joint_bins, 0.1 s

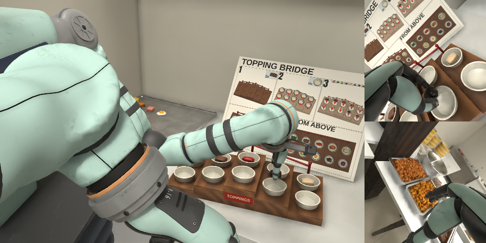R joints 80 83 -64 141 -143 94 -127, 390 -211 284, 0 0 -100, 100 0 0, 81, tips 13 -10 103, 18 89 104, 3 89 105. L joints 34 1 5 88 16 -140 123, 509 299 91, 0 0 -100, -17 -99 0, 11, tips 13 -23 104, 13 -57 105, 5 -37 60. Torso joints 325. Base. Camera 420 -430 557, -18 89 -43, 98 19 0

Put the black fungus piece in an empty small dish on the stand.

128 128 128 128 128 128 128 255 128 128 128 128 128 128 128 128 128 127 128 126 127 127 130 129 27 128 128 128 128 128 128 128 128 128 128 128 128 128
